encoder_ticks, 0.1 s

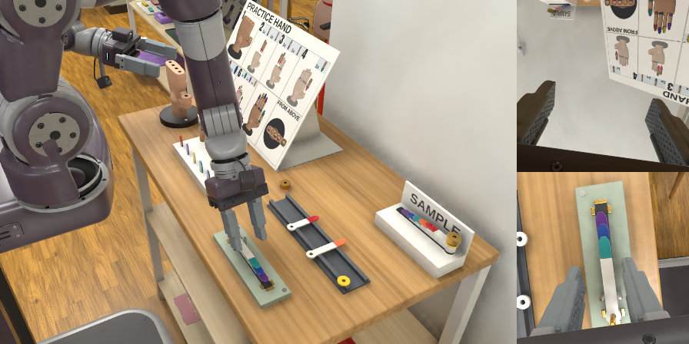R joints -6 9 62 100 114 -25 157, 329 -246 59, 3 -38 -92, -100 -6 0, 40. L joints 50 15 49 127 -89 -79 -9, 342 184 227, 74 -64 -18, 65 76 -3, 94. Torso joints 686. Base. Camera 44 -811 668, 38 71 -59, 88 -47 0
1981,2146,2752,3185,3342,1769,3835,40,2619,2215,2611,3492,1034,1144,1942,94,686,0,0,2048

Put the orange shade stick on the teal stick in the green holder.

1994,2110,2736,3218,3292,1780,3771,40,2619,2215,2611,3493,1034,1145,1942,94,686,0,0,2048
